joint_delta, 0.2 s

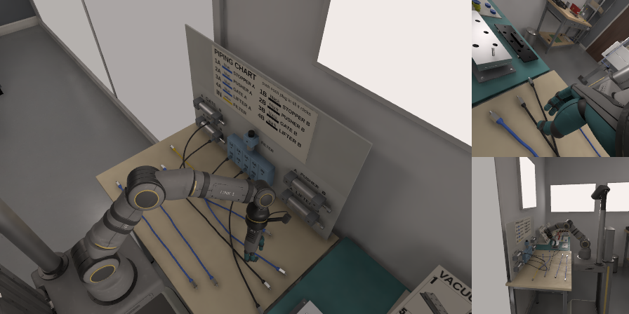R joints 5 37 -25 81 -9 79 144, 440 -239 117, 22 -11 -97, -95 -26 -19, 20, tips 13 23 104, 18 55 105, 4 56 105. Torso joints 567. Base. Camera 106 -515 1058, 43 49 -75, 76 -65 1

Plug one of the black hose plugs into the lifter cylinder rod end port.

R577525496485533517521499t500500500i499501501m500500500 B500500500
